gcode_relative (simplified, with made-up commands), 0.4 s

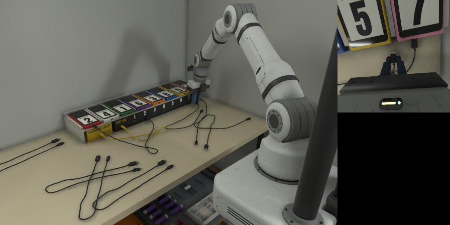R 678 -258 34, 17 -1 -99, -7 -100 0, 15. Base. Camera -250 708 600, 69 -58 -43, -65 -76 0

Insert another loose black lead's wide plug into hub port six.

G91 G1 X11.0 Y-1.0 Z-0.3 A0.1 B0.0 C4.4 S0.0
